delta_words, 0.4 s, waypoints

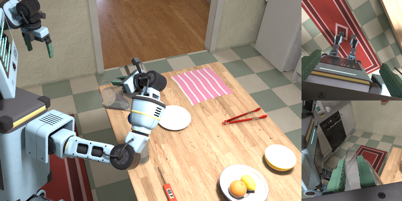R -136 820 1016, -77 40 49, 54 0 84, 22. L -485 760 1148, 0 100 0, 90 0 -43, 110. Camera 2188, 1 68 74, 100 -1 0

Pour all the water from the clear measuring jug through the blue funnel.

R right 7 up 4 near 5 tipaway 2 tipleft 3 close 22 L left 1
